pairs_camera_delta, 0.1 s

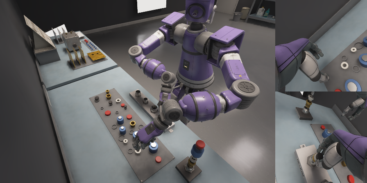R 166 135 916, 2 76 65, -30 63 -72, 21, tips 15 28 124, 24 64 126, 7 65 124, -11 43 55. L 35 240 689, 2 76 65, 93 -26 28, 57, tips 15 -11 124, 24 -83 126, 6 -83 125, -10 -40 66. Base. Camera 789, -2 -76 -65

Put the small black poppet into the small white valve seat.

R: position x=-3 y=-8 z=-5 rotation rx=+0.4 ry=-0.3 rz=-0.3 grip=+19 thumb thumb_x=+0 thumb_y=-10 thumb_z=+0 index index_x=+0 index_y=+12 index_z=+0 middle middle_x=+0 middle_y=+15 middle_z=+1 ring ring_x=+0 ring_y=-2 ring_z=+5 | L: position x=-14 y=-11 z=+22 rotation rx=+0.0 ry=+0.9 rz=+0.8 thumb thumb_x=+0 thumb_y=+1 thumb_z=+0 index index_x=+0 index_y=+0 index_z=-1 middle middle_x=+0 middle_y=+0 middle_z=+0 ring ring_x=+0 ring_y=-1 ring_z=+0 | base forward=+0 left=+0 turn_left=+0.0
